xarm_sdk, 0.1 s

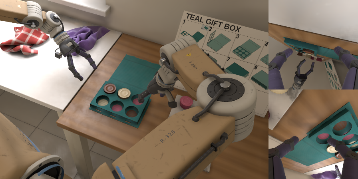R 508 -176 71, 18 25 -95, -81 59 0, 64, tips 0 -41 146, 0 40 146. L 495 118 43, -7 -78 -62, 94 15 -30, 93, tips 0 55 146, 0 -55 147. Base. Camera 17 -355 710, 58 30 -76, 53 -85 6
right.set_servo_cartesian([508.3, -176.5, 71.0, -180.0, 18.3, -125.8])
right.set_gripper_position(431)
right.move_thumb(0.0, -40.7, 146.2)
right.move_index(0.0, 39.8, 146.4)
left.set_servo_cartesian([494.7, 117.5, 42.8, -154.7, 46.3, 117.9])
left.set_gripper_position(628)
left.move_thumb(0.0, 55.2, 146.3)
left.move_index(0.0, -54.6, 146.8)
base.move(0.0, 0.0, 0.0)

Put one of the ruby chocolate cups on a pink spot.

right.set_servo_cartesian([515.6, -234.6, 74.5, -180.0, 18.1, -125.9])
right.set_gripper_position(432)
right.move_thumb(0.0, -40.5, 146.2)
right.move_index(0.0, 40.5, 146.4)
left.set_gripper_position(632)
left.move_thumb(0.0, 55.9, 146.5)
left.move_index(0.0, -55.0, 146.8)
